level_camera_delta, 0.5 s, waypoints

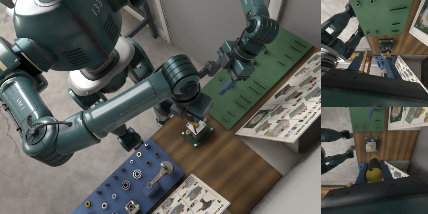R -51 651 267, 0 100 0, 82 0 -57, 33. L 29 728 400, -55 81 -20, 35 0 -94, 60. Base. Camera 888, -18 89 41, 98 20 0

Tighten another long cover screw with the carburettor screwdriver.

R501496499500396500467 L500500500 B500500500
